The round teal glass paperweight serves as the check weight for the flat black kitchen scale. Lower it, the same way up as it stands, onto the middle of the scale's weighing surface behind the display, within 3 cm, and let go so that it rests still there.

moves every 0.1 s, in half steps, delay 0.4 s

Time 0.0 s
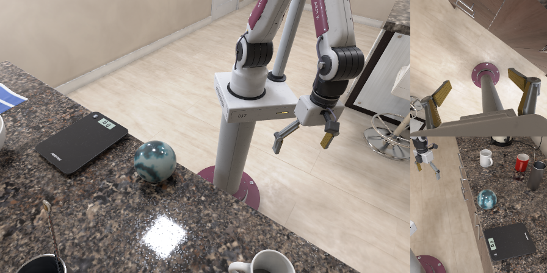C544 R579630377500600500402500483144

hold
R493492499
R480478495497504500500
R457458494494508500500
R434442492493514502500
R413430492490518502500
R399422490486524504500
R383424490483528504500
R373432492482532505500
R366442491481536507500
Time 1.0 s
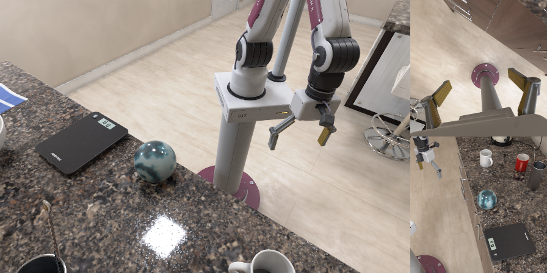C544 R573624376500600498401500486144

R366450488478538507500
R366456485478538507500
R365462487478538507500
R362468487478538507500
R360476488479536508500
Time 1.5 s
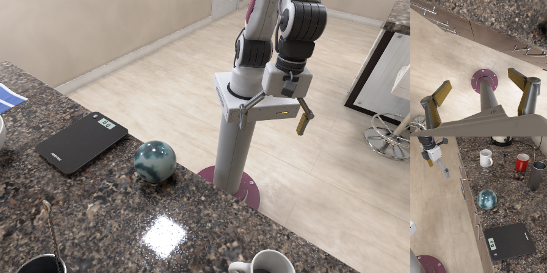C544 R548609375497599486400498507144

R360486488481534507500
R359496490481532507500
R362506487483530507500
R363514482486526506500
R373524478490518505500
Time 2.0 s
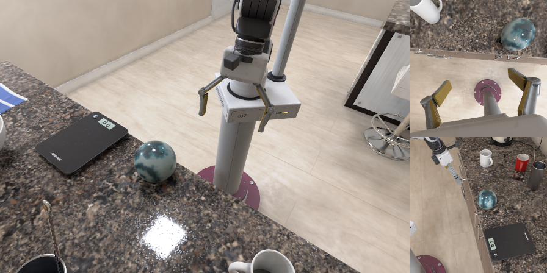C544 R520601372488595473406498534144

R385534475493512505500
R414540477
R444540479
R471530485499500501500
R488518492
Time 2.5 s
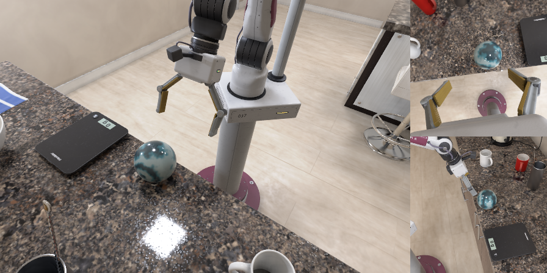C544 R491602369479592466415500553144

hold
hold
hold
R498512496
R494526489
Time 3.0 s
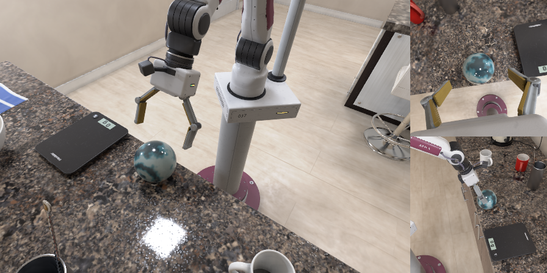C544 R479608365477591465416500555144

R488548481
R482560476
R480568474500502500500
R482566476
R483562477
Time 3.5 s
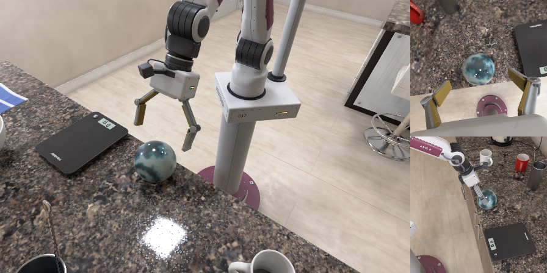C544 R478610364477591465416500555144

R485558478
R486548482
R489536485
R494522492
hold
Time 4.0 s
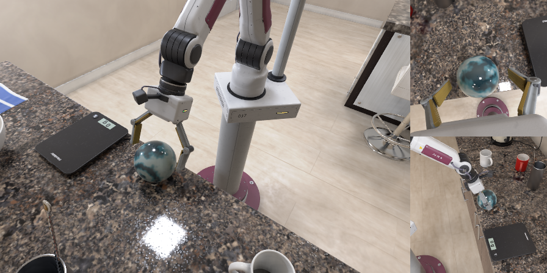C544 R475623359477591465417500555144

hold
R501500501500500500460
R501500501500500500460
R500500500500500500460
R500500500500500500460
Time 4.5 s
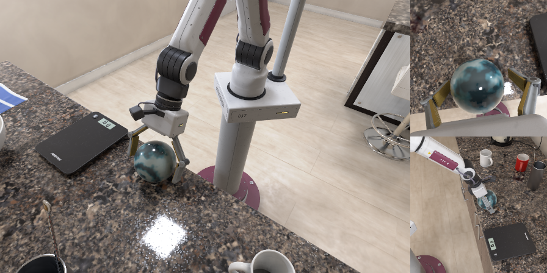C544 R472631356477591465417500555144

R500500500500500500460
R499500501500500500490
R499498501500500500490
R499488501500500500490
R499474501
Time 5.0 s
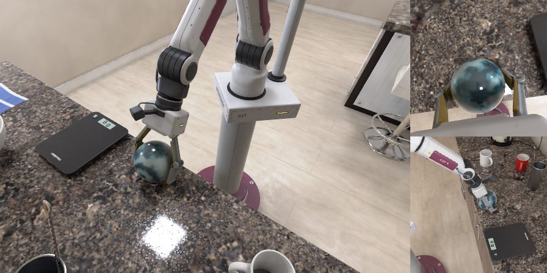C544 R473631356477591465417500555109

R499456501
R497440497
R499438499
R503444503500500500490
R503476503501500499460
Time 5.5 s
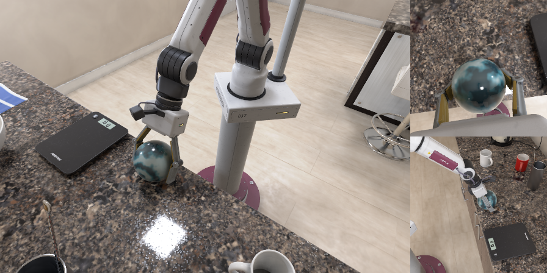C544 R473631357477591465417500555109

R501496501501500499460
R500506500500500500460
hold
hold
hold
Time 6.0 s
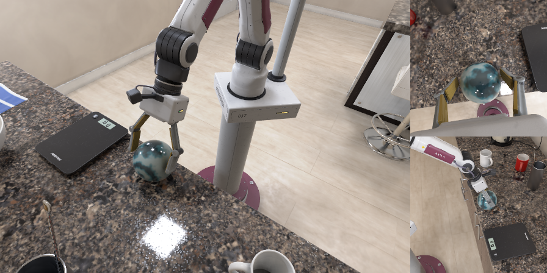C544 R473620357477590464417500555113

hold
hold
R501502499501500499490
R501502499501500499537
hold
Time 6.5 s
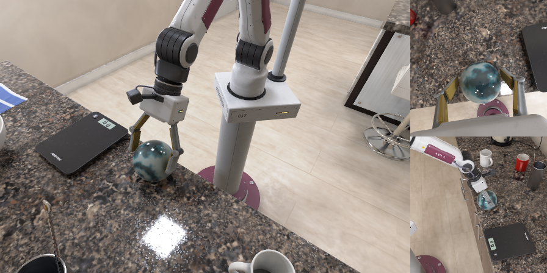C544 R473620357477590464417500555113

hold
hold
R500502500
R499514501
R499528501
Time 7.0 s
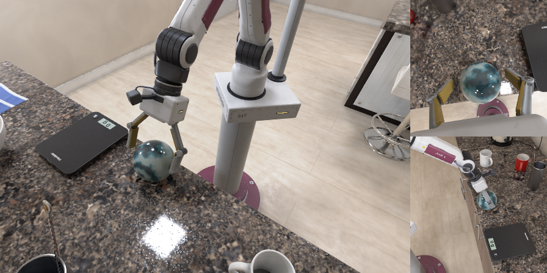C544 R473620357477591465417500555144

R496540502
R495546503
R495546503500502500500
R497536503
R499524501
hold
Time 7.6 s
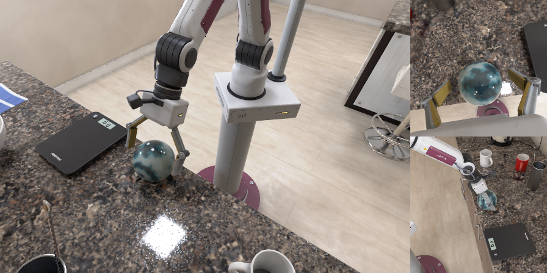C544 R472624357477591465417500555144

hold
R500500500500500500460
R500500500500500500460
R500498500500500500460
hold
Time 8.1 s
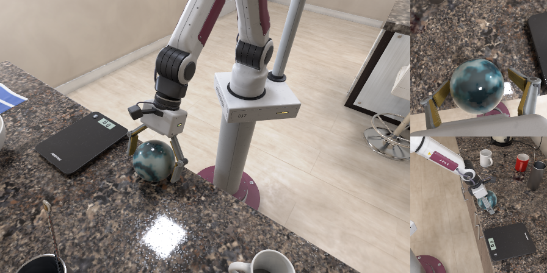C544 R472631357477591465417500556144

hold
R500500500500500500460
R499502501500500500460
R500504503500500500490
R500504503500500500490
R500504503500500500490
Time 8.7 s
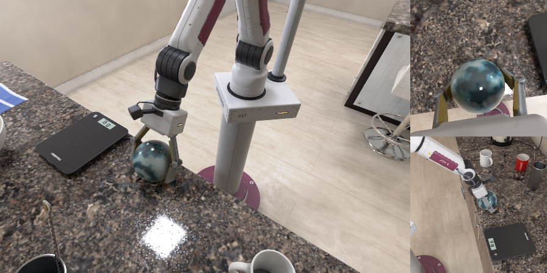C544 R472631357476591465417500556109

R499500501
R497488503
R496474504
R497456503
R499440499
R501430499
R503444500
R503460500
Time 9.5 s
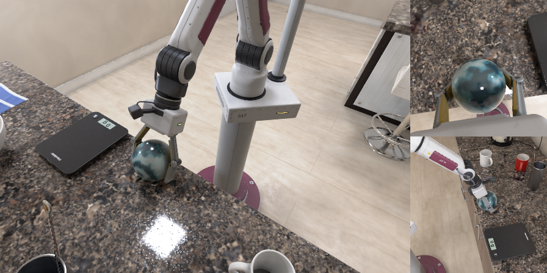C544 R472630358477591465417500556109

hold
R501488501
hold
hold
R486490506
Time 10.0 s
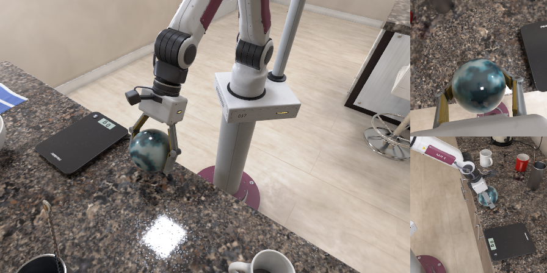C544 R472621357477591465417500556109

R470492513500504500500
R441492525500508500500
R418492534500514500500
R395490543500518500500
R381488547500524500500
R374486546501528501500
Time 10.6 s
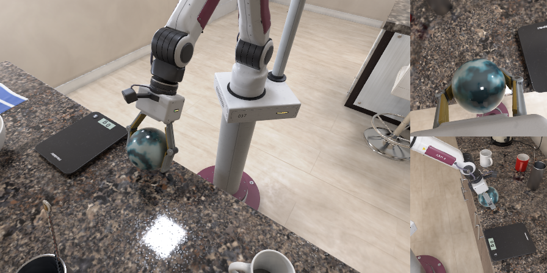C544 R469621358476591465418500557109

R372484547501530501500
R374484548501528501500
R375484550500528500500
R380486551500524500500
R384490549499520501500
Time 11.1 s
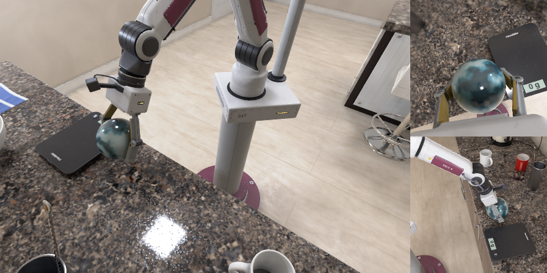C544 R445620367471591469428500569109

R405502541500512503500
R428512530
R460520515
R482522505500502500500
R497520500
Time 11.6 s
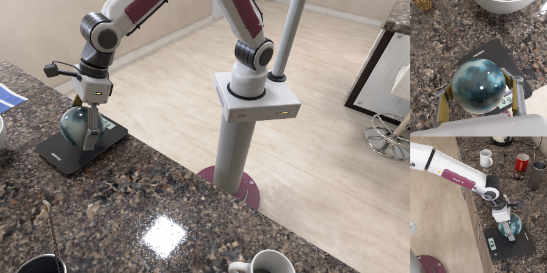C544 R419620377467591475441500581109

R501516499
R503506500
hold
hold
R501510499500500500535
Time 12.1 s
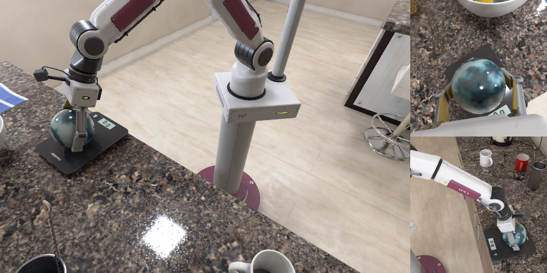C544 R412626380466591476443500582109

hold
hold
hold
hold
R501506501
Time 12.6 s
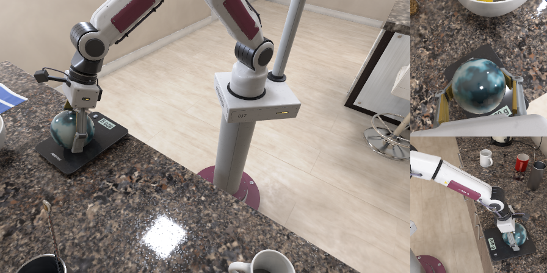C544 R412626380465590476443500582109

hold
hold
R501498501
R506486502
R512470505
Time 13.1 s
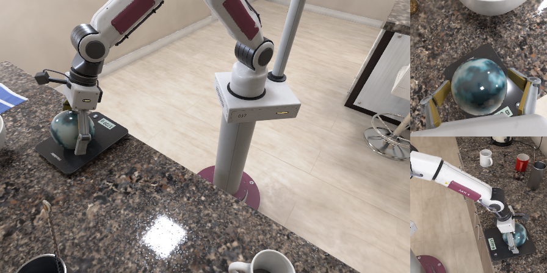C544 R412627380465591476443500582144

R519448512
R527430518
R533414524
R536406526
R533402526
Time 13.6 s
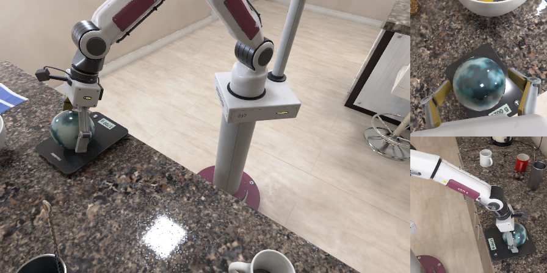C544 R413624380465591476443500582144

R530406524
R524424518
R516444512
R507468507
hold
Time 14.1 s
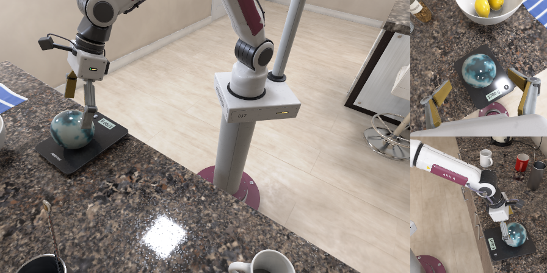C544 R420606385465590475443500582144

hold
hold
hold
hold
hold
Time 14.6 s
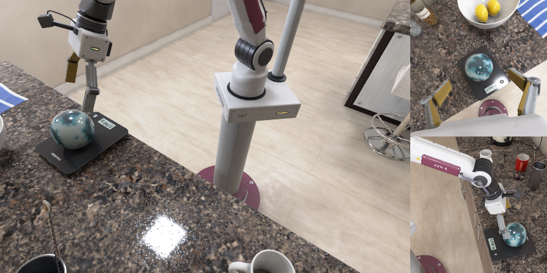C544 R422596387465591476443500582144

hold
hold
hold
hold
hold
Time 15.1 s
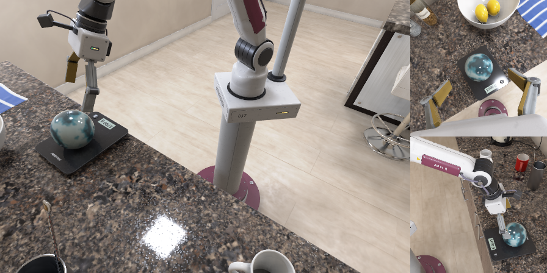C544 R422596387465591476443500582144

hold
hold
hold
hold
hold
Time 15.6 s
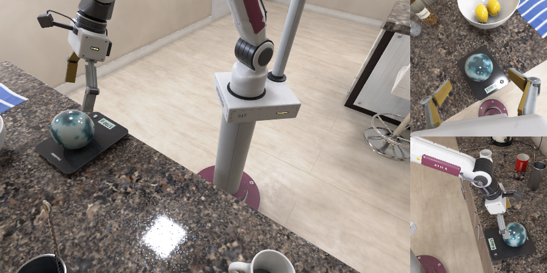C544 R422596387465591476443500582144

done
